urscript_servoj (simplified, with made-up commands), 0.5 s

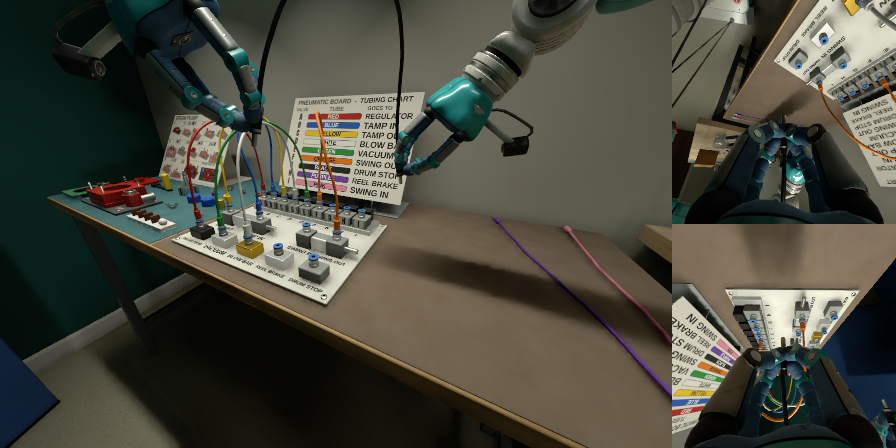R joints 100 57 -101 99 113 -34 -56, 535 -116 181, 27 52 -81, -36 84 42, 5, tips 0 -5 122, 6 0 123, 0 13 122, -14 0 122. L joints 71 54 -46 113 97 -76 -53, 427 95 250, 9 -53 -84, 61 70 -37, 5, tips 0 5 122, 5 0 123, 0 -13 121, -13 0 121. Torso joints 485. Base. Head 0 25. Camera 169 0 249, 91 0 -43, 0 -100 0
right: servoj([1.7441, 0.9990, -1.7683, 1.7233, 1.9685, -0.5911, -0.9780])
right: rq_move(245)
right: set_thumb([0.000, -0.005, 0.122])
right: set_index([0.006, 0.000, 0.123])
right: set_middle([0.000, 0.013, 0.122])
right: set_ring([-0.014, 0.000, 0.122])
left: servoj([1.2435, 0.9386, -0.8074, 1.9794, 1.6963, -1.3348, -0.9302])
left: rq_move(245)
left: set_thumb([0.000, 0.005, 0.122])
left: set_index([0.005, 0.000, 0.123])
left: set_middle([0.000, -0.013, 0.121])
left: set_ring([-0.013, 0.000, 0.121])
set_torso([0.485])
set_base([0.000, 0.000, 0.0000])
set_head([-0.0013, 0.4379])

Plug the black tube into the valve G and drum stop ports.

right: servoj([1.6002, 0.6331, -1.6639, 1.1782, 2.0366, -0.6037, -1.1048])
right: rq_move(255)
right: set_thumb([0.000, 0.008, 0.114])
right: set_index([-0.015, 0.000, 0.108])
right: set_middle([0.000, -0.004, 0.111])
right: set_ring([0.005, 0.000, 0.111])
left: servoj([1.0650, 0.8446, -0.9423, 2.0367, 1.2193, -1.1001, -0.5462])
left: rq_move(255)
left: set_thumb([0.000, -0.008, 0.113])
left: set_index([-0.017, 0.000, 0.107])
left: set_middle([0.000, 0.005, 0.111])
left: set_ring([0.005, 0.000, 0.110])
set_base([0.000, 0.000, 0.0001])
